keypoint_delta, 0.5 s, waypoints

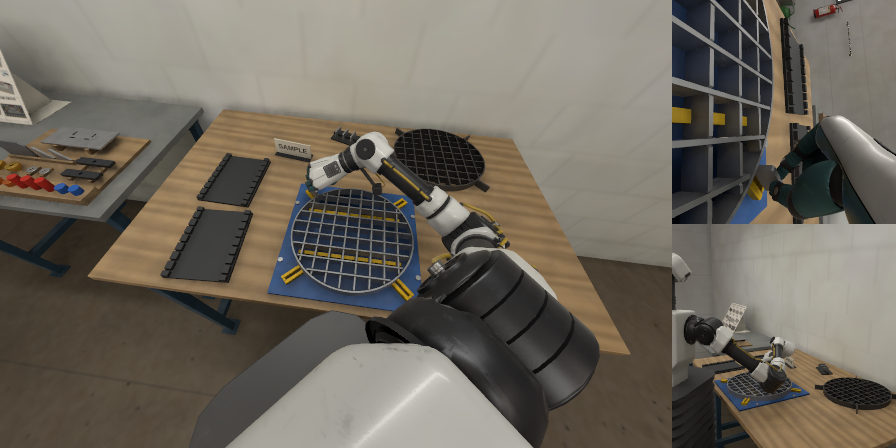R -54 503 495, -44 79 43, -78 -9 -62, 0, tips 15 39 124, 16 55 125, 6 45 63, -10 43 56, -22 42 51. Base. Head -38 52. Camera 556, 3 82 58, 100 -3 0

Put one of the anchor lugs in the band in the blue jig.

R500512500503500503497500497t501508497i501492497m500500500r500500500l501500501 B500500500
